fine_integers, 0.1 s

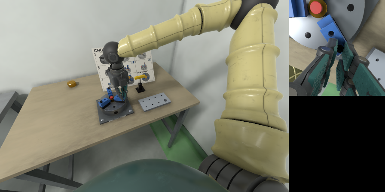R 566 -66 124, 0 0 -100, 25 -97 0, 11. Base. Head -21 44. Camera 127 -29 522, 67 -26 -69, -36 -93 0
56606,-6624,12380,-31157,-4000,-1,1087,0,0,0,-3634,7645

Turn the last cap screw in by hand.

56647,-6025,12361,-31256,3111,1,0,-4,8,-1,-3609,7645
